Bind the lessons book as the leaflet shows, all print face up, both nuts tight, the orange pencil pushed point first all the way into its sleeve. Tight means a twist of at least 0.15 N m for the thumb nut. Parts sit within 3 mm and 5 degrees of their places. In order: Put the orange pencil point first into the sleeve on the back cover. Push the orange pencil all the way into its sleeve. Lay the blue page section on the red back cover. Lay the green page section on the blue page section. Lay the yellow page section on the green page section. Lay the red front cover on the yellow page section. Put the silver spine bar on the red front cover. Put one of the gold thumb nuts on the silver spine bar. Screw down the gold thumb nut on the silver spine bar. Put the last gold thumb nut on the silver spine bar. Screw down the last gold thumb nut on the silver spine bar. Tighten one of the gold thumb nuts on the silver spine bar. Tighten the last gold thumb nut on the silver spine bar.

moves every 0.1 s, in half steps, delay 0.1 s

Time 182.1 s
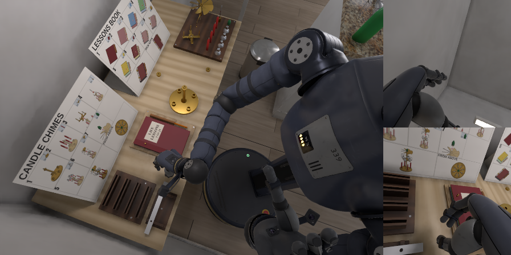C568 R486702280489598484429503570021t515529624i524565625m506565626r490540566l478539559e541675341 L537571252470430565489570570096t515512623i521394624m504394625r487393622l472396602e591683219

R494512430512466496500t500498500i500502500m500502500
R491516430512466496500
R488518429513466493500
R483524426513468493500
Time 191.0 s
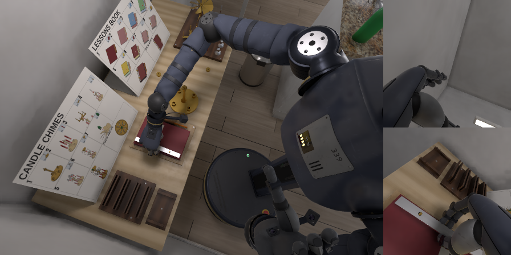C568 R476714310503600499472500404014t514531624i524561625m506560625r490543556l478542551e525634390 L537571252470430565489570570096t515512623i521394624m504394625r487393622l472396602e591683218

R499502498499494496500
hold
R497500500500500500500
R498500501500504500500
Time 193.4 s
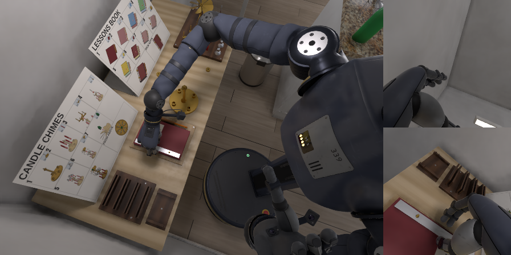C568 R476709313502600498473498404027t515525624i523568626m507567625r490542558l478540553e526631394 L537571252470430565489570570096t515512623i521394624m504394625r487393622l472396602e591683218

R498482600493502525500r500499504l500499502
R499486604495502524500r500500504l500500502
R496488604494502522500r500500502
R492490605494502519500r500500502l501500502
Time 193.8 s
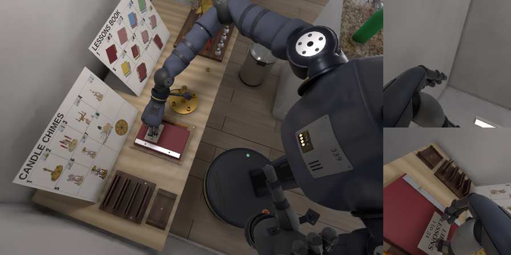C568 R475705335484599493472489405033t515523624i523571626m507571625r490541564l478539556e540625408 L537571252470430565489570570096t515512623i521394624m504394625r487393622l472396602e591683218

R490492606496500518500r500500502
R491494607498500514500l501500502
R491496607r500499501
R490500606500502500500r500499501l500500502
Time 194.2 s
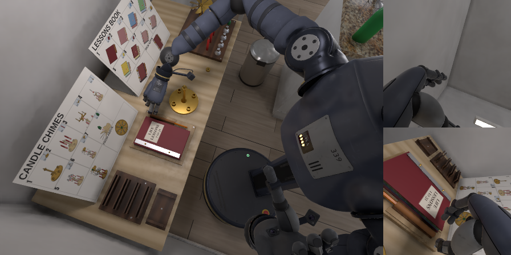C568 R473704358475596491473484405033t515523624i523571626m507571625r490541565l479539558e551621414 L537571252470430565489570570096t515512623i521394624m504394625r487393622l472396602e591683218

R492502605503502493500
R495502605505502486500e500488503
R492504602505502484500
R490506599507502483500
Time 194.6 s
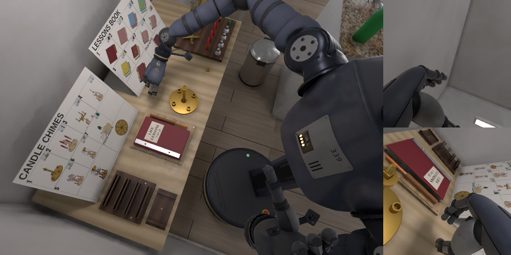C568 R471704380482598494470489405033t515523624i523571626m507571625r490540566l478539560e551620415 L537571252470430565489570570096t515512623i521394624m504394625r487393622l472396602e591684219

R490514591506502481500
R488520585507502483500
R488528573507500485500
R492528560505500486500
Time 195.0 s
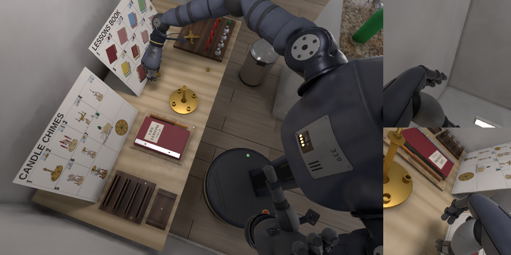C568 R470708399494600498468496405033t515523624i523571626m507571625r490540566l478539560e545626410 L537571252470430565489570570096t515512623i521394624m504394625r487393622l472396602e590684219

R496524545505500489500
R496518532
R499510516503500498500
hold
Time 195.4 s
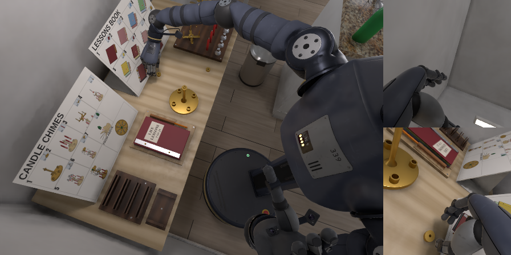C568 R469713406500600500468499405033t515523624i523571626m507571625r490540566l478539560e539631404 L537571252470430565489570570096t515512623i521394624m504394625r487393622l472396602e591684219

hold
hold
R504510502
R508520504
R511530505
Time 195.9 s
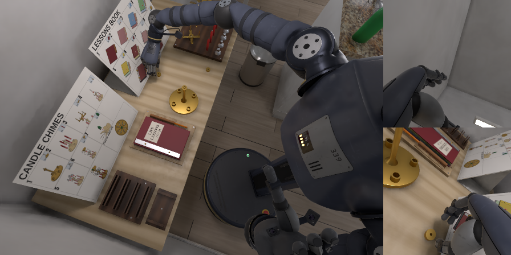C568 R470714407500600500468500405033t515523624i523571626m507571625r490540566l478539560e539632404 L537571252470430565489570570096t515512623i521394624m504394625r487393622l472396602e591684219

R511534505
R507532503
R502526503t500505500i500495500m500496500
R500516500t500511500i500488500m500489500
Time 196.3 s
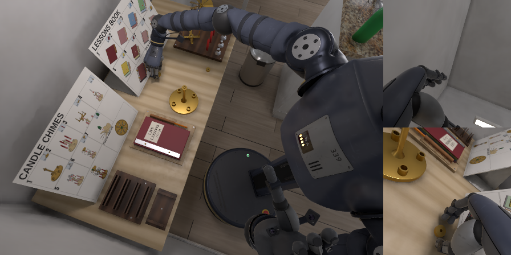C568 R471721408500600500468500405033t515523624i523571626m507571625r490540566l478539560e537636400 L537571252470430565489570570096t515512623i521394624m504394625r487393622l472396602e591684219

R500506500t501504499i500498499m500499500l501500499
Rt500502500i500497500m500498500l501500500
Ri500498500m499500500
Rt500505499i500494499m499495499r500500499l500500499
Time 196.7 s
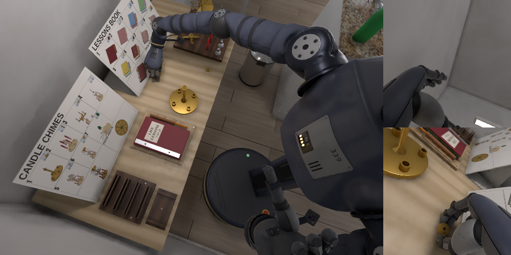C568 R471722408500600500468500405021t515529624i524565626m507566625r490540566l479539559e536637399 L537571252470430565489570570096t515512623i521394624m504394625r487393622l472396602e591684219

R500500500500502500500t501509498i499493499m500494499r500500497l500500497
Rt501511497i499494498m500495498
Ri499494498r500500497l501500497
Rt502510497i499493498m500497499r500500497
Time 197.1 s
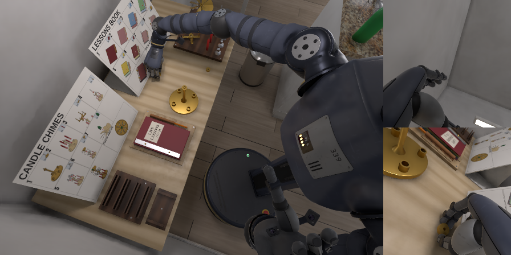C568 R471722408500600500467500405015t514531624i524562626m506561624r490540563l479539557e536637400 L537571252470430565489570570096t515512623i521394624m504394625r487393622l472396602e591684219

Rt502508498m500498500l501501498
R500498500t502506499i499494499m500499500r500500497l500500498
R498492501l500500498
R498486501500498500500i499494498r500501497l500500498
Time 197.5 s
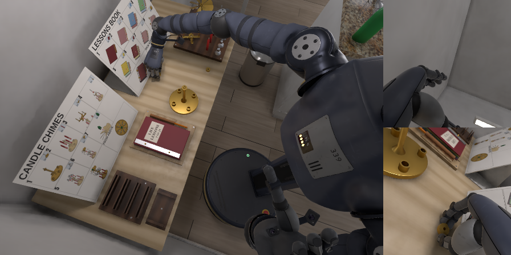C568 R471722408500600500467500405015t515531624i524562626m506561624r490540560l479540554e537636400 L537571252470430565489570570096t515512623i521394624m504394625r487393622l472396602e591684219

R499478498l500501498
R500472493500500500500e514472522
R498468477502506503500
R497466455503512508500r500501499l500501499
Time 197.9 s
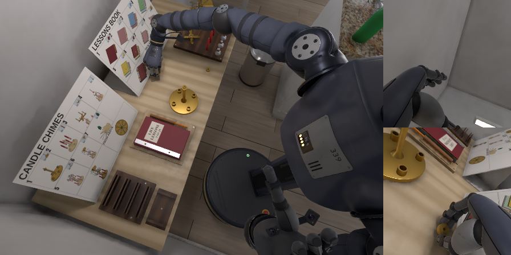C568 R471717407500600501467500405015t515531624i524562626m506561624r490541558l478541552e540631405 L537571252470430565489570570096t515512623i521394624m504394625r487393622l472396602e591683218

R498466442504514509500
R497464431504518512500t502509497m500498499r500501499
R496464416505522514500r500501499
R496468409505526516500t502510497i499493498
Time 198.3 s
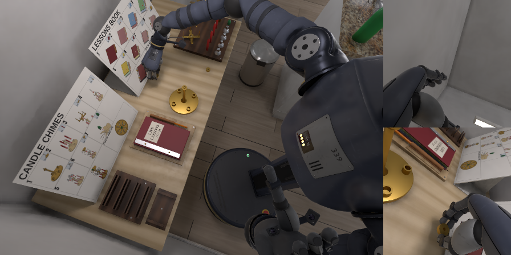C568 R470710394492600505456501410015t515531624i524562626m506561624r490542557l478541551e550621414 L537571252470430565489570570096t515512623i521394624m504394625r487393622l472396602e591683218

R496476406503528515500m500497499r499501499
R496484416501524512500
R494488430500520510500
R495490439499518508500t502509498m500498499
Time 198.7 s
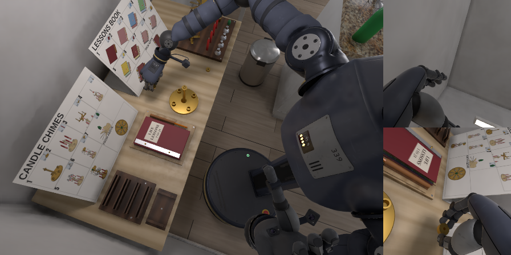C568 R469705376484598510440499420014t515532624i524562626m506560624r490542556l478542551e552617415 L537571252470430565489570570096t515512623i521394624m504394625r487393622l472396602e591683218

R497492438497518507500t501506499i499494499m500499500
R495496435498520504500
R492498431497520502500i499494498
R489500427496524501500t502507498
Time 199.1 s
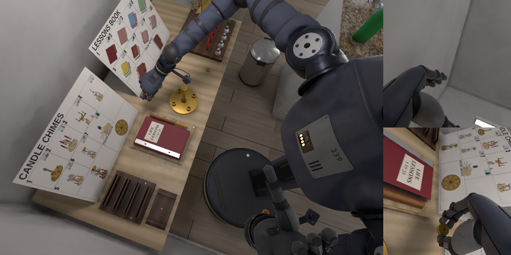C568 R467704362482598511430495429015t515531624i524562626m506561625r490543556l478542551e549619414 L537571252470430565489570570096t515512623i521394624m504394625r487393622l472396602e591683218

R488502415493528497500
R486502406491528494500
R486500402489528491500
R487504401489528488500
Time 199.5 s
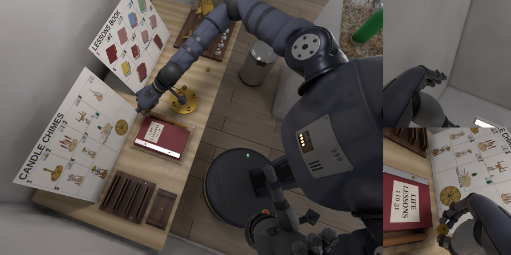C568 R465704344487599509418494444015t515531624i524562626m506561625r490543556l478542551e542631406 L537571252470430565489570570096t515512623i521394624m504394625r487393622l472396602e591683218

R488510402489524488500
R488516412490520490500
R488518422493516490500
R490514438495510494500
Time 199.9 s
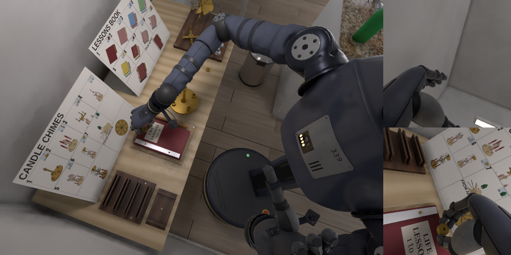C568 R463707323496600502409497459015t515531624i524562626m506561625r490543556l478542551e534643393 L537571252470430565489570570096t515512623i521394624m504394625r487393622l472396602e591683218

R497512458496506495500
R501508477498504497500
hold
Rt502508498m500498499
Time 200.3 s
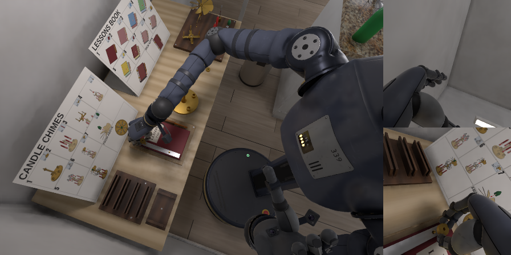C568 R462709315500600500407500463015t515531624i524562626m506561625r490543556l478542551e532646389 L537571252470430565489570570096t515512623i521394624m504394625r487393622l472396602e591683218

R500500500
hold
R505502496
R515504494
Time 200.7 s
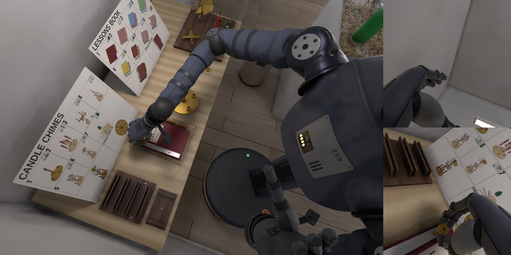C568 R462709315500600500407500463015t515531624i524562626m506560624r490543556l478542551e532646389 L537571252470430565489570570096t515512623i521394624m504394625r487393622l472396602e591683218

R516506495
R509508499
R501510502
R500510500
